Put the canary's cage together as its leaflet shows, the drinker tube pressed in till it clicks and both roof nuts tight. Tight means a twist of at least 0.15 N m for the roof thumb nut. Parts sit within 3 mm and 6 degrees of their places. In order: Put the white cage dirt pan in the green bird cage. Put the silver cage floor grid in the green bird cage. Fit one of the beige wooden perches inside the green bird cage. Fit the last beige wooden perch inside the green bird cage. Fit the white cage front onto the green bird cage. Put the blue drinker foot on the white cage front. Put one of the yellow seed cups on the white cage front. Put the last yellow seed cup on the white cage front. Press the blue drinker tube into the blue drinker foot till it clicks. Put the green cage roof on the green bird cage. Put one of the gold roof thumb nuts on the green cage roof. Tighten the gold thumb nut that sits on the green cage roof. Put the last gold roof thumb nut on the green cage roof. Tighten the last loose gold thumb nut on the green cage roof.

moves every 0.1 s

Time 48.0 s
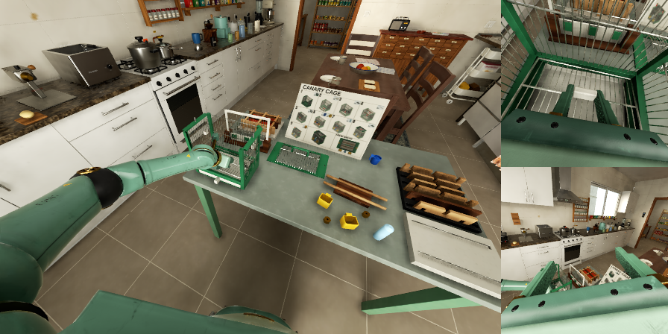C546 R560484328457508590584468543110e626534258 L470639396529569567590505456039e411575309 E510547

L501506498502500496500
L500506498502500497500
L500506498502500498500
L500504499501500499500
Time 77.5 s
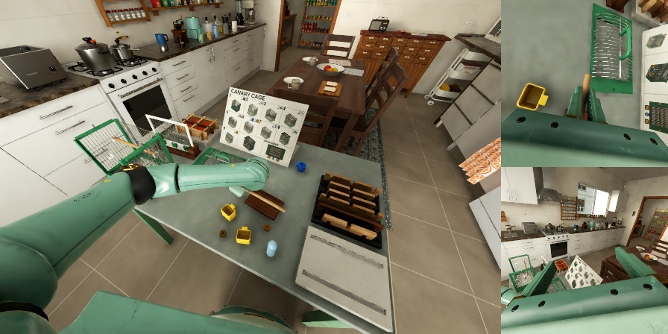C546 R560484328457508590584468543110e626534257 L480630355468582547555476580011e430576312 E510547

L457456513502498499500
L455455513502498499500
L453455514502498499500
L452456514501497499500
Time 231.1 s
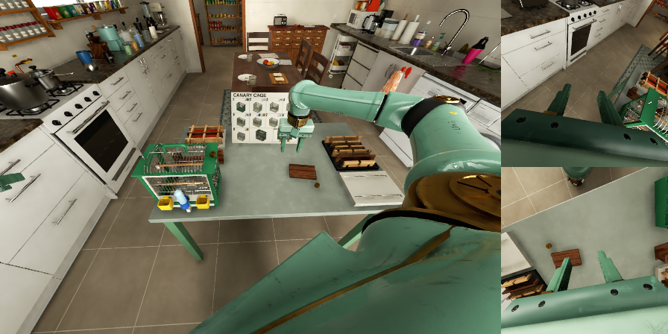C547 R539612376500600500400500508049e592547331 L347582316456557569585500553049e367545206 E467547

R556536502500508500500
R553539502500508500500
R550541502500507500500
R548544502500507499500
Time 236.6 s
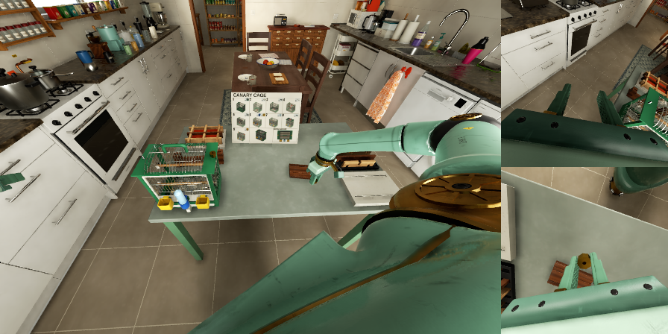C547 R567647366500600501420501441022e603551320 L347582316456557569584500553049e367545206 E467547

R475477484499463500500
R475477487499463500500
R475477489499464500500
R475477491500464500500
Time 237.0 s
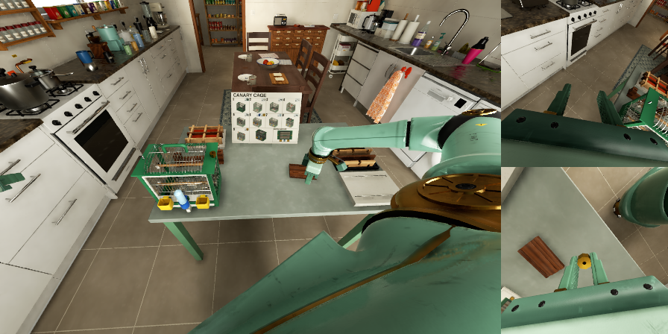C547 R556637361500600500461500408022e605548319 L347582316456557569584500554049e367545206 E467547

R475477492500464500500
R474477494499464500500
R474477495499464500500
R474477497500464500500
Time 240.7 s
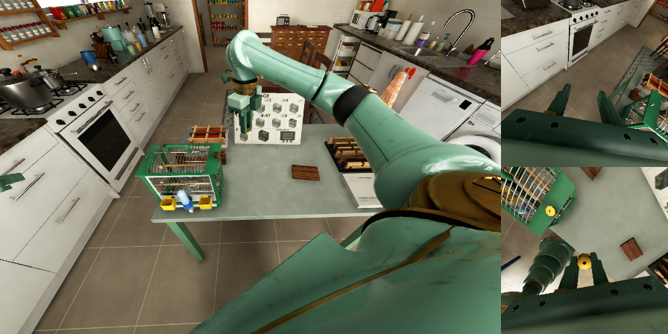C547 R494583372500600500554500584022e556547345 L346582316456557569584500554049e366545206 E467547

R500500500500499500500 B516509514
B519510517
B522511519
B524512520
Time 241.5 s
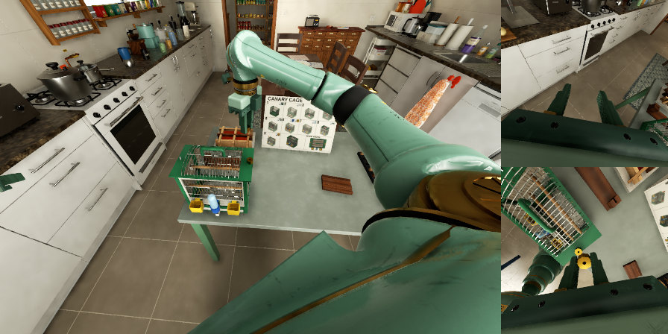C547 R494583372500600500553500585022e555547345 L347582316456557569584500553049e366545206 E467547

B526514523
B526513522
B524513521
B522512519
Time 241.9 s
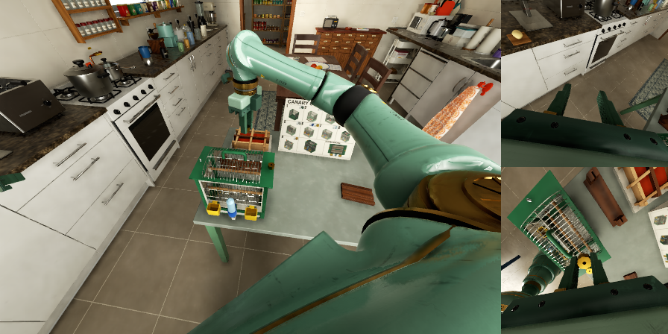C547 R494583372500600500553500585022e557547344 L347582316456557569585500553049e367545206 E467547

B520510517
B518509515
B515508513
B512506510
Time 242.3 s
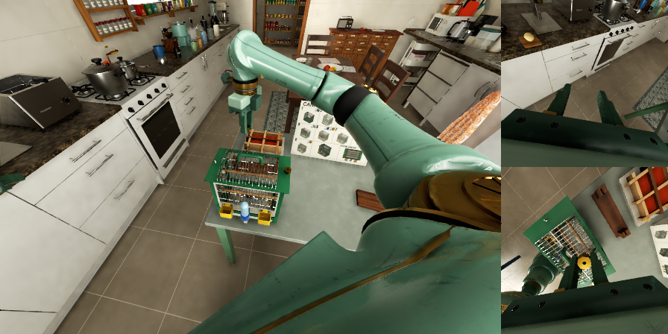C547 R494583372501600500553500585022e557547344 L347582316456557569585500553049e367545206 E467547

B508504507
B504502504
hold
hold
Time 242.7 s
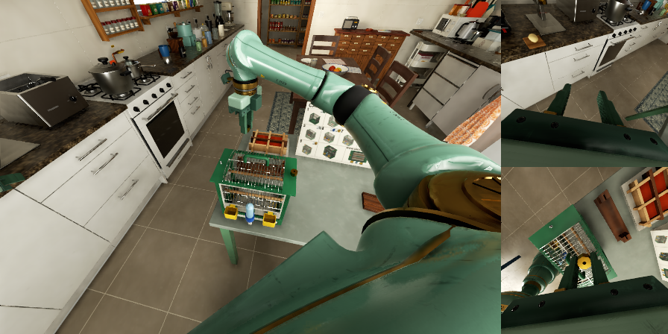C547 R494583372501600500553500585022e557547344 L347582316456557569585500553049e367545206 E467547

hold
hold
R492508495
R483518489
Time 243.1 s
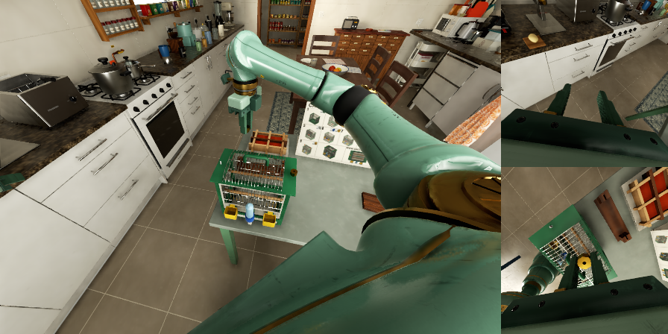C547 R493584371500600500553500585022e557548344 L347582316456557569585500553049e367545206 E467547

R472530482
R465536479
R465536478
R470531481
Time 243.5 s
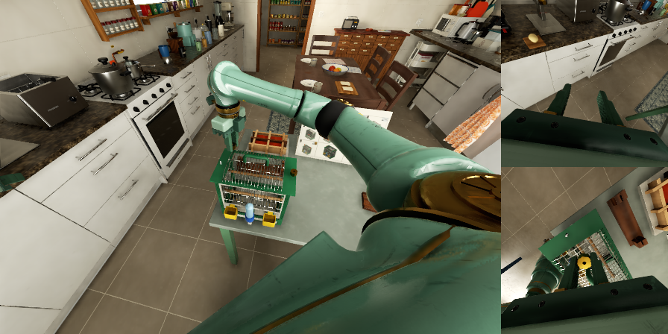C547 R480598364501600500553500585022e547556343 L347582316456557569584500554049e367545206 E467547

R479523486
R486515491
R493507495
hold
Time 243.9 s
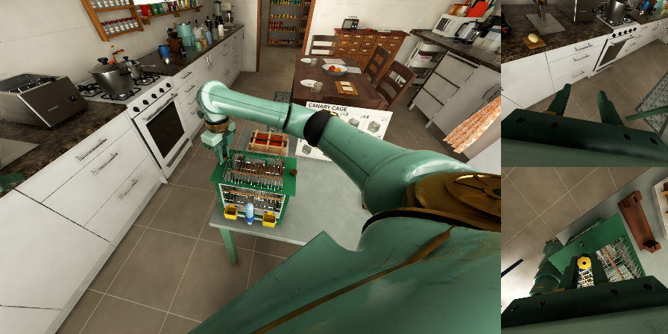C547 R473605359501600500553500585022e542561342 L347582316456557569584500553049e367545206 E467547

hold
hold
hold
R497501502
R493503505
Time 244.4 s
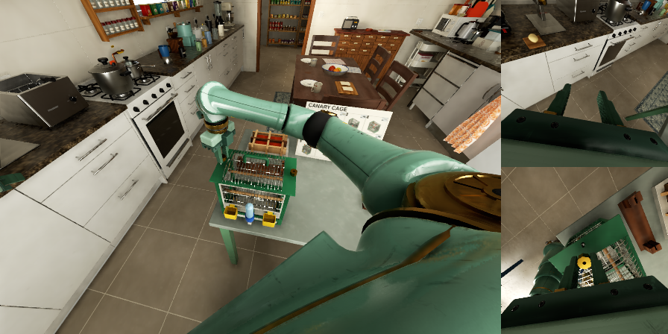C547 R472606360500600500553500585022e541561342 L347582316456557569584500553049e367545206 E467547

R492504505
R492504505
R495505504
R498505502
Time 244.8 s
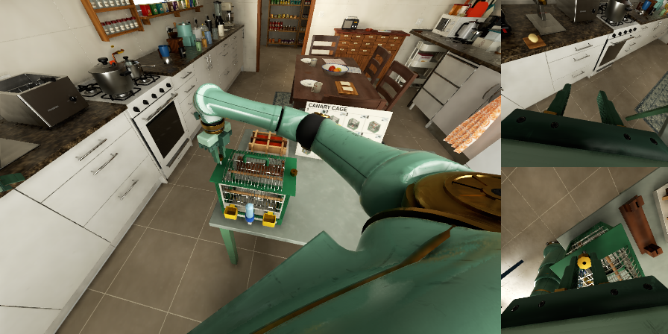C547 R469608362500600500553500585022e538562341 L347582316456557569584500554049e367545206 E467547

R499503500
hold
hold
hold
R501500500
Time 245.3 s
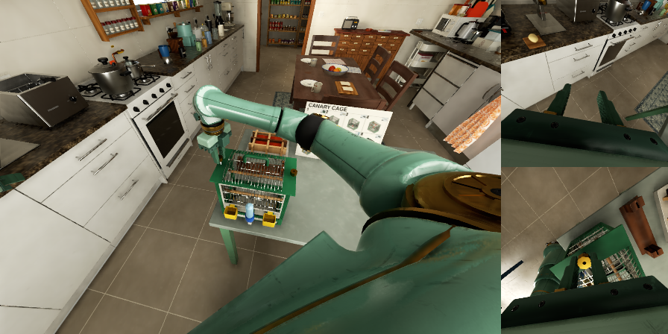C547 R469608362500600500553500585022e537563341 L347582316456557569584500553049e367545206 E467547

R501502500
R500504500
R500505499
R500505499
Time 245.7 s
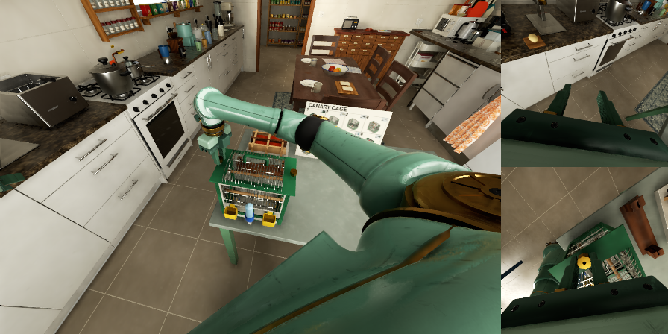C547 R469610362500600500553500585022e537563341 L347582316456557569584500553049e367545206 E467547

R500506499
R500504500
R500504500
R500504499
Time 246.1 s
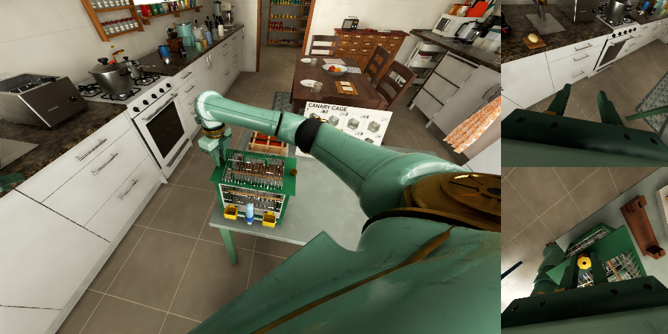C547 R469612362500600500553500585022e537565340 L346582316456557569584500553049e367545206 E467547

R500499499
hold
hold
hold
hold
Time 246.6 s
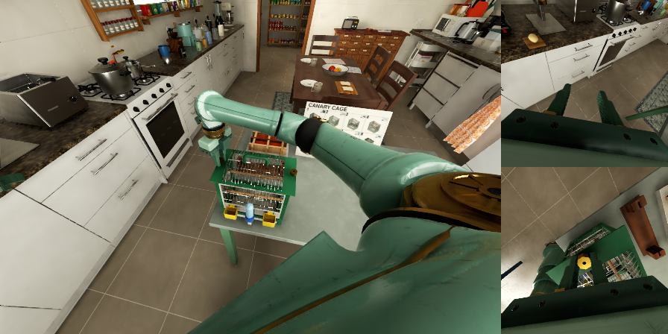C547 R469612362500600500553500585022e537564340 L347582316456557569584500553049e367545206 E467547

hold
R499499499500519500500
R499500499500539500500
R500500500501550501500
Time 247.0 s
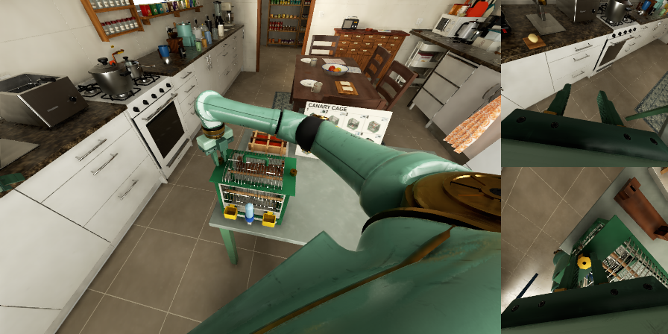C547 R469612362500600500579500561022e537563341 L346582316456557569584500553049e367545206 E467547

R500500500501553500500
R500500500501554500500
R500500500501555500500
R500500500501555500500
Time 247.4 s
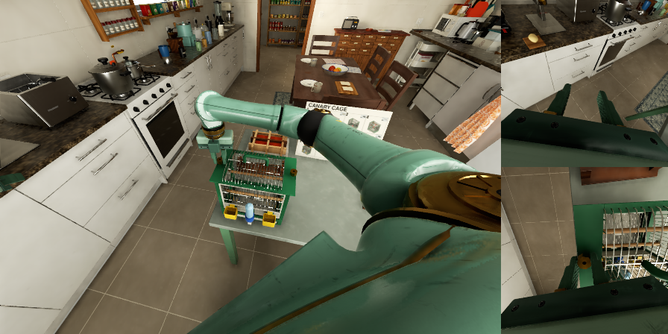C547 R469612362500600500599500487022e538560342 L346582316456557569584500553049e367545206 E467547

R501500500501555500500
R501500500501555500500
R501500500501555500500
R501500500501555500500
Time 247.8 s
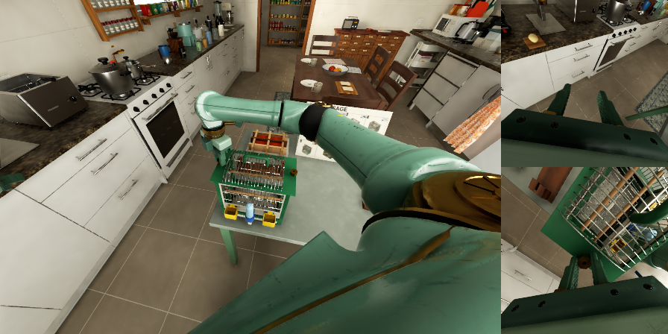C547 R469612362500600500561500420022e539556343 L347582316456557569584500553049e367545206 E467547

R501500499501555500500
R501500499501555500500
R501500499501555500500
R501500499500555500500
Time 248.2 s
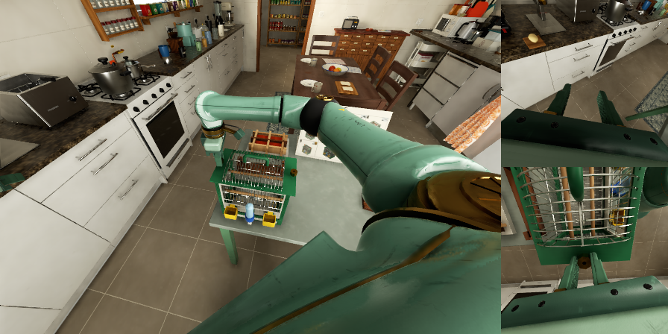C547 R469612362500600500485500401022e539553343 L347582316456557569584500553049e367545206 E467547

R501500499500555500500
R501500499501555500500
R501500498501555500500
R501499498500555500500
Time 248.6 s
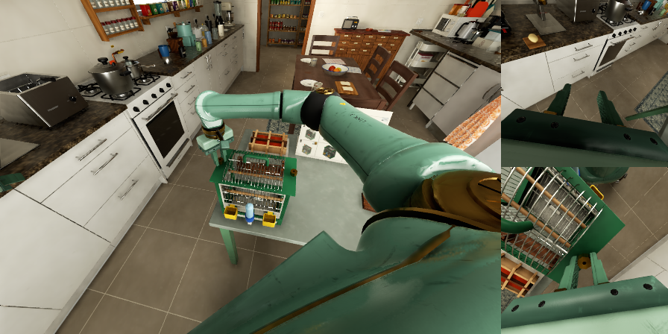C547 R469612362500600500419500441022e538549344 L347582316456557569584500553049e367545206 E467547

R501499498500554500500
R501499498500554500500
R500499498500555500500
R500499498501555500500
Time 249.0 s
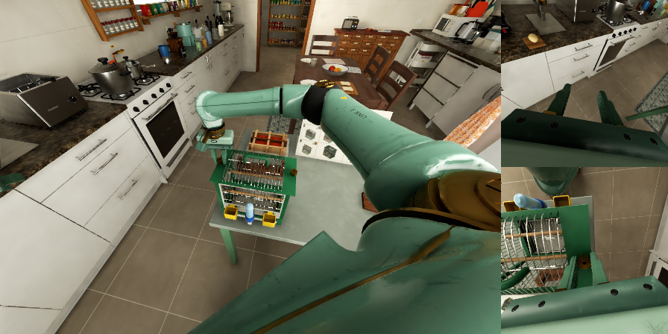C547 R469612362500600499401500517022e538545344 L347582316456557569584500553049e367545206 E467547

R500499498501553500500
R500499498501544500500
R500499498500533500500
R500498498500518500500
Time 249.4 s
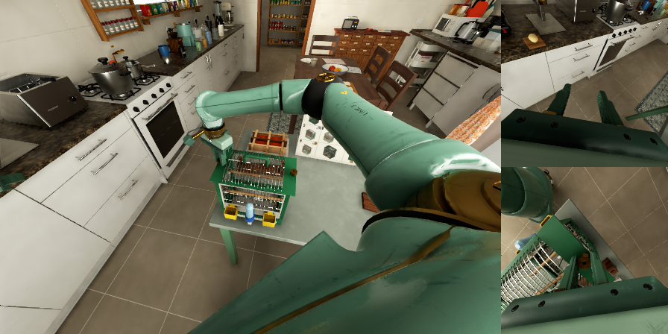C547 R469612362500600500426501568022e538542344 L347582316456557569584500553049e367545206 E467547

R499497498500507500500
R499496498
R499495498
hold
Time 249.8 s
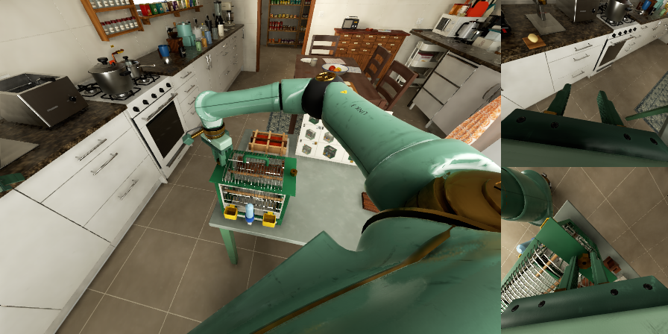C547 R469612362500600500428501570022e537541344 L347582316456557569584500553049e367545206 E467547

R500495499
hold
hold
R500499499
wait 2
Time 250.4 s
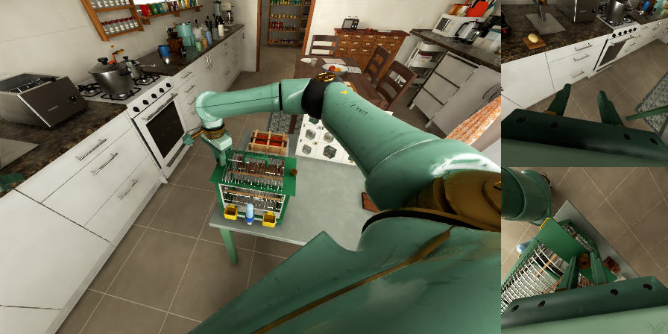C547 R469612362500600500428501570022e537541344 L347582316456557569584500553049e367545206 E467547

hold
R500499499
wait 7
R500499499500500500515
R500499499500500500512
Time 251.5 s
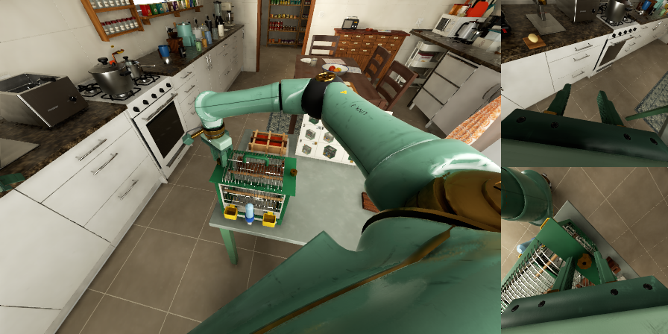C547 R469612362500600500428501570037e537541344 L347582316456557569585500553049e367545206 E467547

R501499500500498500500
R501498500500482500500
R501497500500464500500
R500498500500451500500
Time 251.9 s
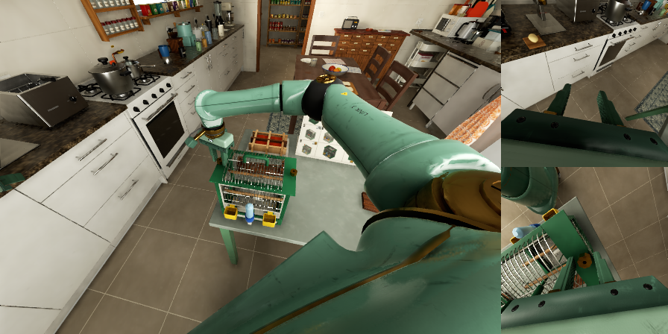C547 R469611362500600500413500549034e538542344 L347582316456557569585500553049e367545206 E467547

R500499500500445500500
R501500500499443500500
R501499499499443500500
R500500499500443500500
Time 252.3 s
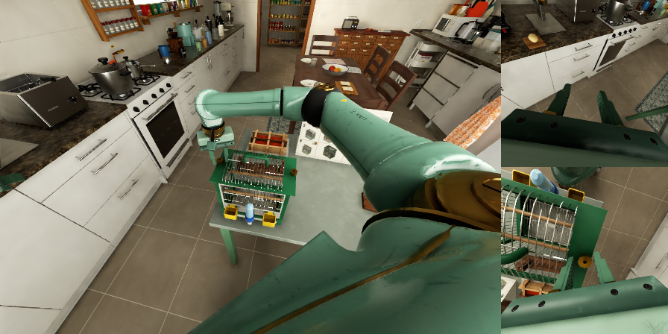C547 R469611362500600499408500462034e538547344 L347582316456557569585500553049e367545206 E467547

R500500499500443500500
R500500500500443500500
R500500500500442500500
R500500500500442500500
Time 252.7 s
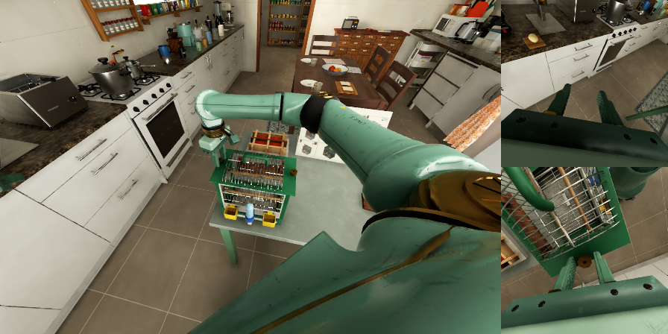C547 R469611362500600499466500406034e539551344 L347582316456557569585500553049e367545206 E467547

R501500499500443500500
R501500499500443500500
R501500500500443500500
R500500500500443500500
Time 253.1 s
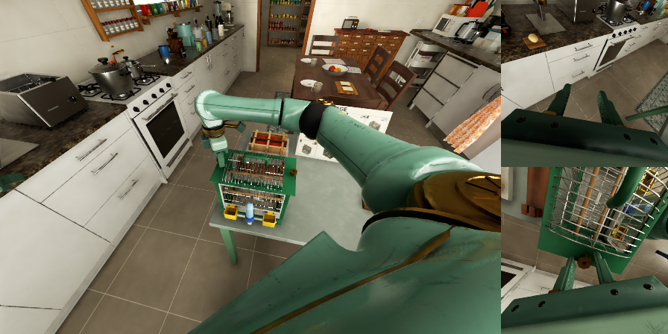C547 R469611362500600499546499411034e539555343 L347582316456557569585500553049e367545206 E467547

R500500500500443500500
R500500499500442500500
R500500499500442500500
R500500499500443500500
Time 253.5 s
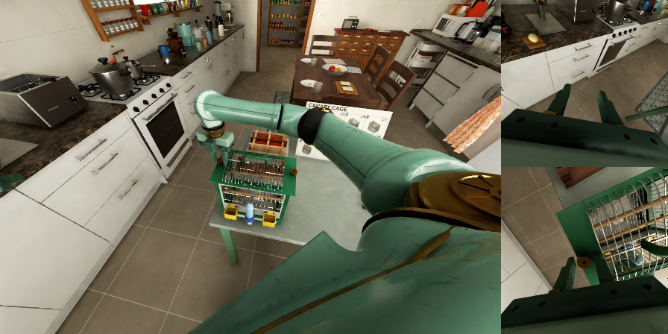C547 R469612362500600500597499475034e538559342 L347582316456557569585500553049e367545206 E467547

R501500500500443500500
R501500500500443500500
R500500500500443500500
R500500499500443500500
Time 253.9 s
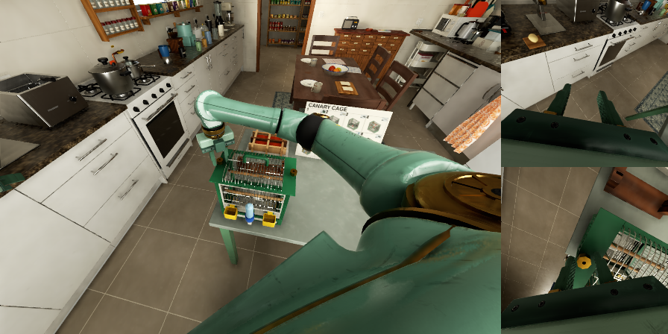C547 R469612362501600500584500554034e538562341 L347582316456557569585500553049e367545206 E467547

R500500499500442500500
R500500499499442500500
R501500500499444500500
R501500500500455500500
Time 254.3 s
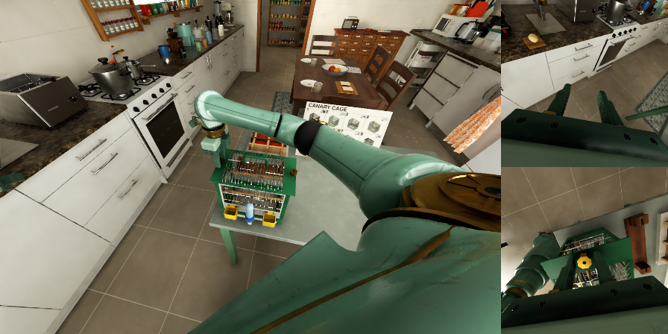C547 R469612362501600499519500598034e537566340 L347582316456557569584500553049e367545206 E467547

R500500500500468500500
R500499500500483500500
hold
hold
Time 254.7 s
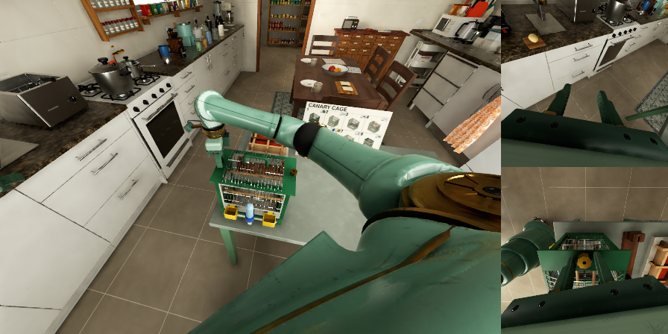C547 R469612362501600500498500600034e536567339 L347582316456557569584500553049e367545206 E467547

R500500499500500500481
hold
hold
hold
R500500499500503500500
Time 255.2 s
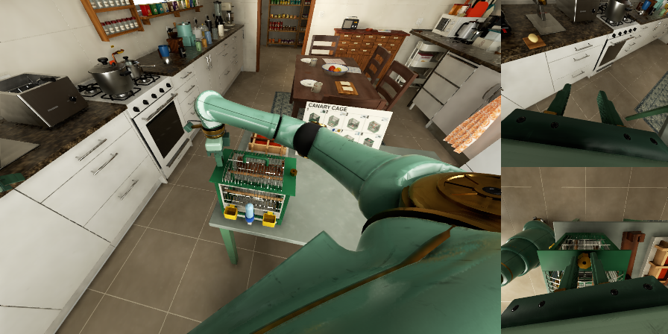C547 R469612362501600500498500600022e536567339 L347582316456557569584500553049e367545206 E467547

R500499499500518500500
R500499499500536500490
R500499500501548500500
R501499500501550500500
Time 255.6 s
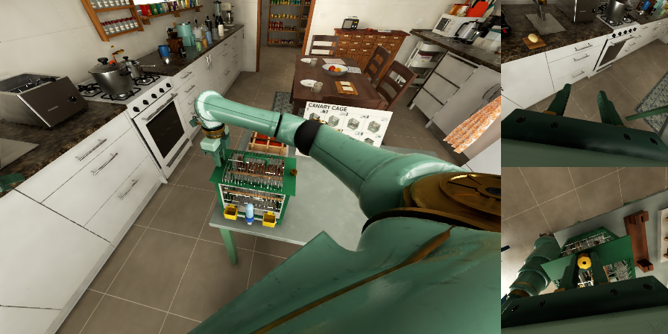C547 R469612362501600499540500591022e537565340 L347582316456557569584500553049e367545206 E467547

R501499500501540500500
R501499500501527500500
R501499500501520500500
R501499500501518500500
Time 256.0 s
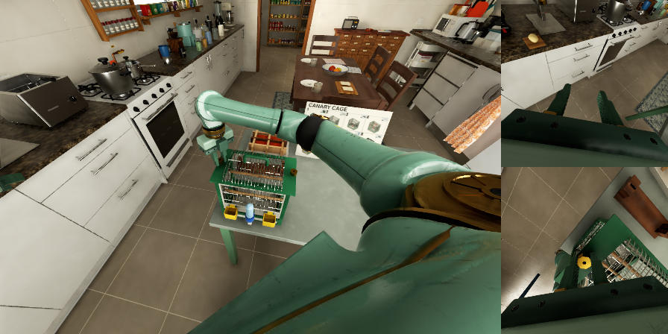C547 R469612362500600499577500564022e538563341 L347582316456557569585500553049e367545206 E467547

R501499500501517500500
R501499500501519499500
R501499500501531499500
R501499500501544499500
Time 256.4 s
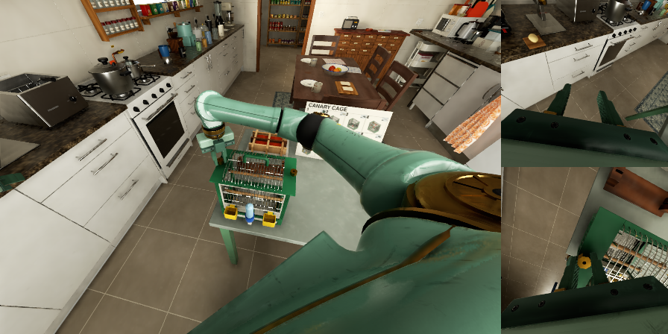C547 R469612362500600499593500536022e538561341 L347582316456557569584500553049e367545206 E467547

R501499500501551499500
R501499500501553499500
R501499500501554499500
R501499500501554499500
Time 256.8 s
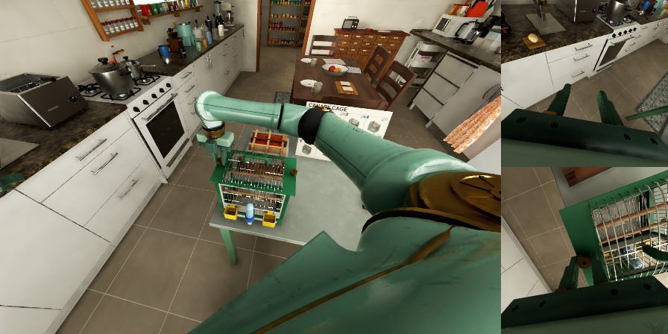C547 R469612362500600499593500462022e538558342 L347582316456557569584500553049e367545206 E467547

R502499500501553499500
R502499500501553499500
R502499500500554499500
R502499500500554499500
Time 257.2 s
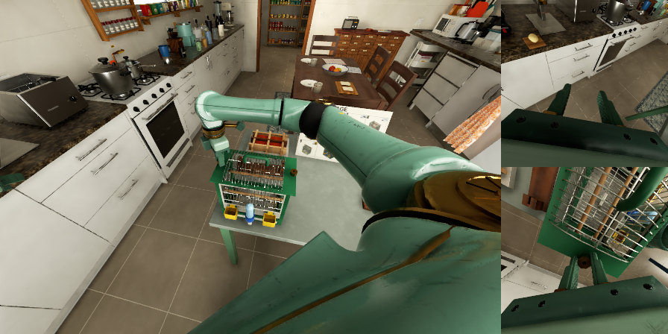C547 R469612362500600499540499408022e539554343 L347582316456557569584500553049e367545206 E467547

R502499500500553499500
R502499500500553499500
R502498500500554499500
R502498500500554499500
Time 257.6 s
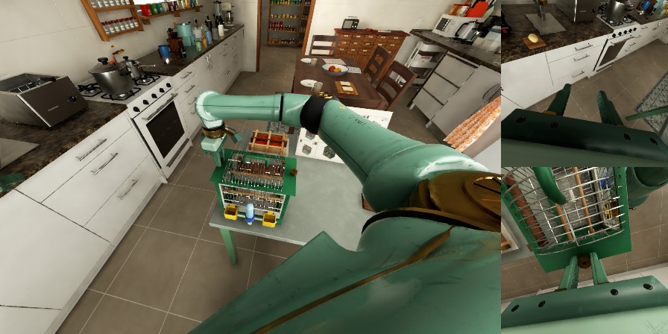C547 R469612362500600499464499407022e539551344 L347582316456557569584500553049e367545206 E467547

R502498500500553499500e499493501
R502498499500553499500
R502498499500554499500
R501498499501554499500
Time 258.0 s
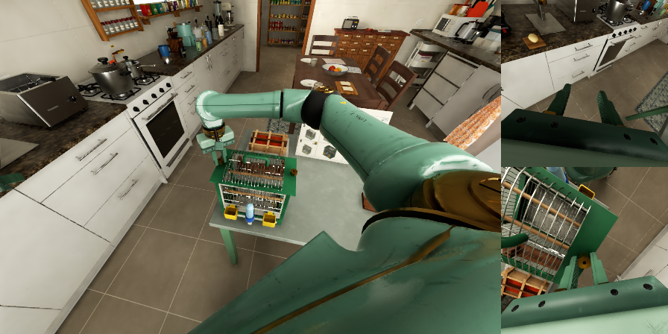C547 R469612362500600499409500458022e539548344 L347582316456557569585500553049e367545206 E467547

R501498499501553499500
R501498499500553500500
R501498499500553500500
R501498499500551500500
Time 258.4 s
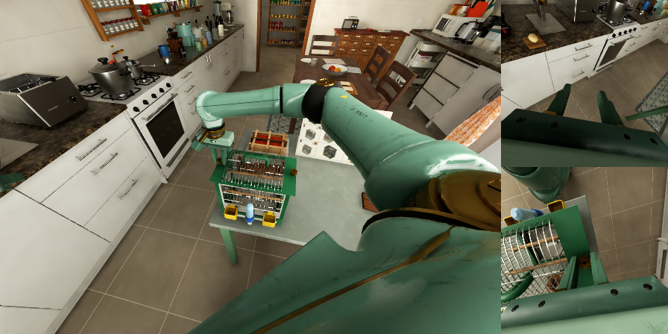C547 R469612362500600499406500533022e538544344 L347582316456557569584500553049e367545206 E467547

R501498499500534500500
R501498500500514500500
hold
hold
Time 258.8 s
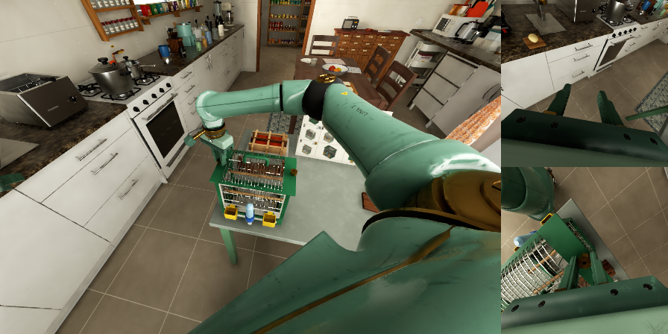C547 R469612362500600499420500560022e538542345 L347582316456557569584500553049e367545206 E467547

R500498500500500500514
R500498499500500500512
hold
hold
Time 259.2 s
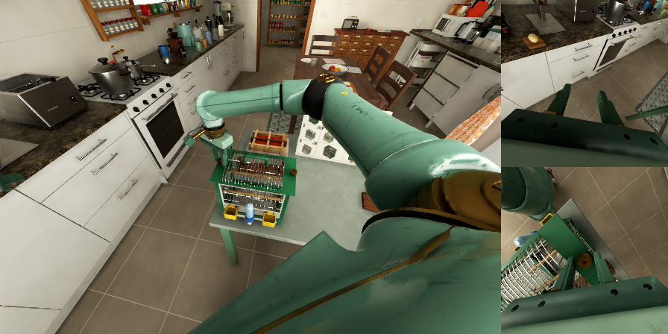C547 R469612362500600499420500561034e538542345 L347582316456557569584500553049e367545206 E467547

R500499500500491500500
R500500500500473500500
R501500500500457500500
R501500499500450500500
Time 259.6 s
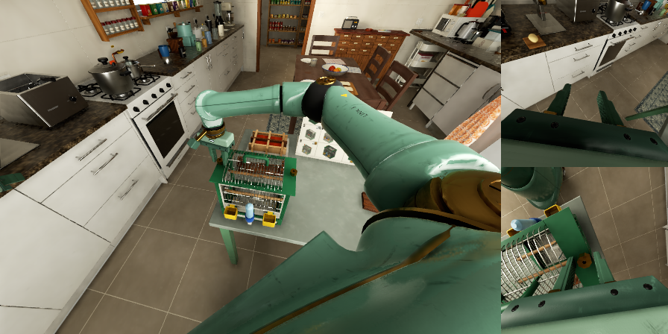C547 R469612362500600499405500530034e538544344 L347582316456557569585500553049e367545206 E467547

R501500499501448500500
R500500499500447500500
R500500500500447500500
R500500500500447500500
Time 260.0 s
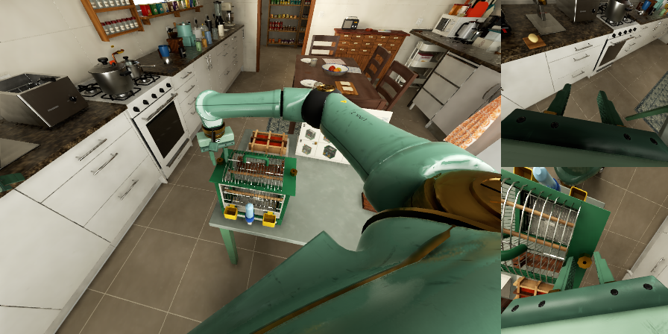C547 R469612362500600499410500456034e539548344 L347582316456557569585500553049e367545206 E467547

R500500500500448501500
R501500499500448500500
R501500499500447500500
R500500499500447500500
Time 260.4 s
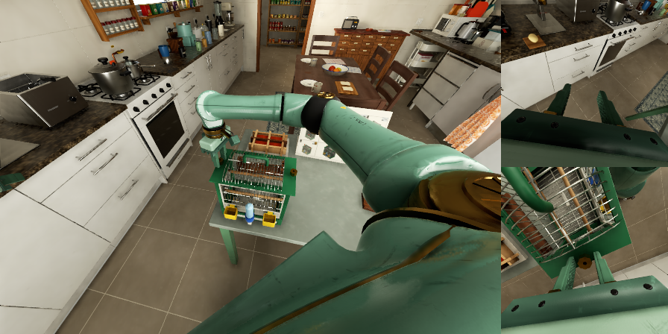C547 R469612362499600499465499406034e539552344 L347582316456557569585500553049e367545206 E467547

R500499500500447501500
R500500500500448501500
R500500500500448500500
R500500499500447500500
